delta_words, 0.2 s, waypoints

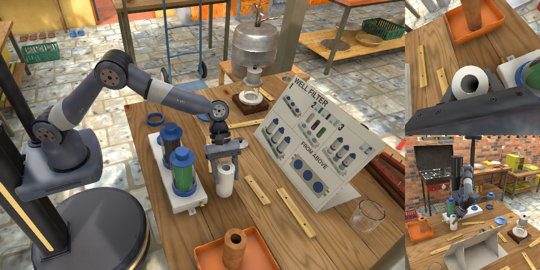R 80 697 567, 15 78 -61, -97 0 -24, 58. Camera 782, 0 67 75, 100 0 0

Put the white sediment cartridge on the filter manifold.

R up 50 ccw 1 close 10
